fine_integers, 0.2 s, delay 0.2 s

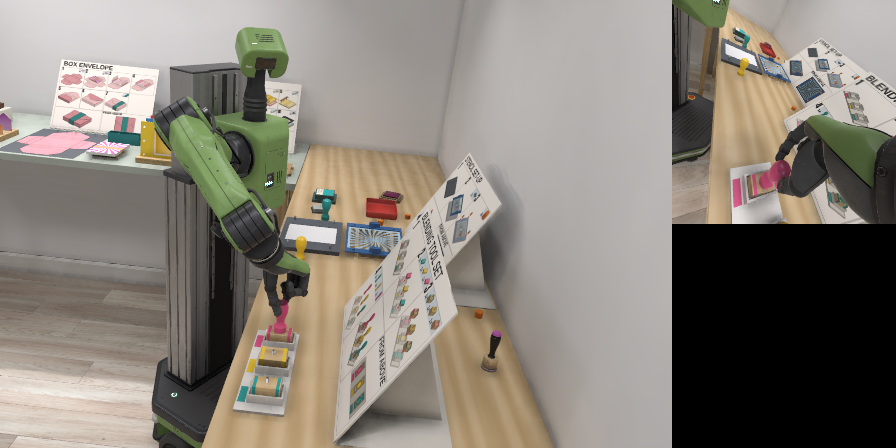R 492 -401 97, 0 0 -100, 14 99 0, 9, tips 6 29 125, 24 63 125, 7 43 72, -10 41 64. Base. Camera 1075 -1162 675, -49 78 -39, 82 56 10
49217,-40060,9664,2275,31309,58,903,594,2921,12474,2396,6309,12524,674,4340,7191,-996,4062,6365,0,0,0

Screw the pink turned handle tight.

49217,-40056,9676,2290,31312,71,0,997,2730,12467,2011,6664,12510,672,4337,7197,-995,4061,6375,3,0,0
